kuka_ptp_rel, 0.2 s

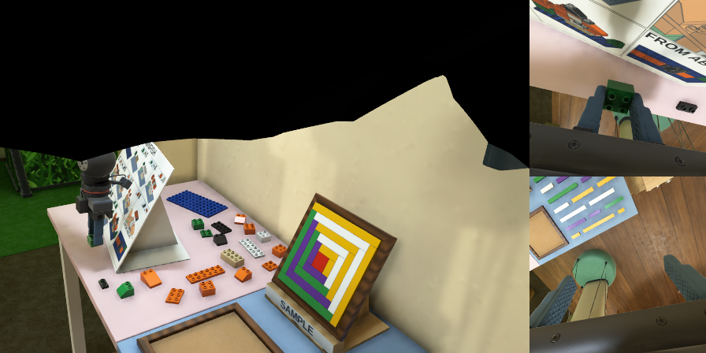R joints 65 71 -42 121 -84 115 -132, 599 -434 618, 0 0 -100, 0 -100 0, 110. L joints 69 78 -121 121 60 -53 70, 412 461 62, -9 -2 -100, 28 -96 0, 30. Torso joints 883. Base. Camera 423 -633 672, 35 86 -38, 93 -35 6

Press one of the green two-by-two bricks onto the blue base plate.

R: PTP_REL {A1 0.00, A2 -0.08, A3 -0.04, A4 -0.10, A5 -0.07, A6 0.02, A7 -0.04}
L: PTP_REL {A1 2.93, A2 2.44, A3 2.77, A4 0.87, A5 4.98, A6 -3.91, A7 -3.80}
L: GRIP(20.5)
